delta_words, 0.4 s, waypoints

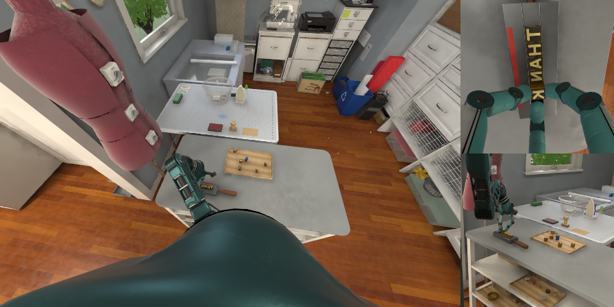R -169 744 337, -4 99 -11, -70 -10 -71, 16, tips 0 -16 152, 16 9 155, -12 7 153. Base. Camera 1540, 0 82 58, 100 0 0

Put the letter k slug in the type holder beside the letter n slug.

R down 2 close 15t500504498i495497498m500500500 B500500500
